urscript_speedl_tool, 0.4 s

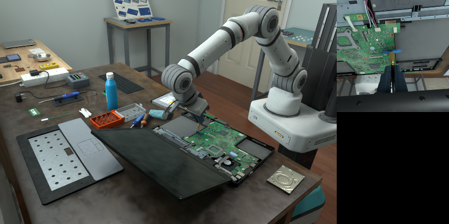R 119 467 784, 40 83 39, -71 0 71, 6. Base. Camera 546, 1 49 87, 100 -2 0

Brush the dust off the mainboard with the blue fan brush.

speedl(in_tool([-0.074, 0.000, 0.049, 0.00, 0.00, 0.00]), a=5)
rq_move(255)
set_base([0.000, 0.000, 0.000])
